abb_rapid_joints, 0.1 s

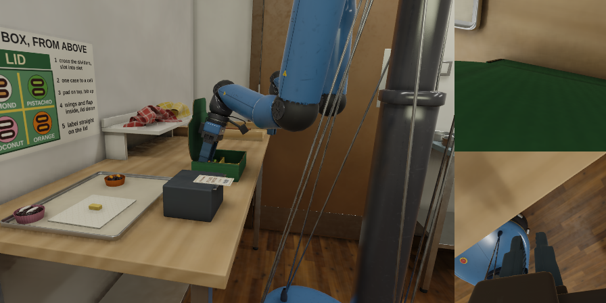R joints 47 -10 119 3 -104 -31, 295 -427 880, 8 -2 -100, -26 -97 0, 14. L joints -41 3 97 -17 -98 47, 412 10 846, 21 19 -96, 17 -97 -15, 53. Torso joints 737. Base. Camera 41 814 1100, 34 -91 -24, -94 -35 3
T_ROB_R: MoveAbsJ [46.6,-10.2,118.6,2.7,-104.3,-30.7], vmax, fine, tool0;
T_ROB_R: g_MoveTo 14.3;
T_ROB_L: MoveAbsJ [-41.1,3.3,96.8,-16.5,-97.6,47.4], vmax, fine, tool0;
T_ROB_L: g_MoveTo 53.4;
Set_torso [736.6];
Set_base [0.0,0.0,0.0];

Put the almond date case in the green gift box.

T_ROB_L: MoveAbsJ [-41.0,3.2,96.1,-16.5,-96.8,47.6], vmax, fine, tool0;
T_ROB_L: g_MoveTo 51.1;
Set_base [-0.1,0.1,0.0];
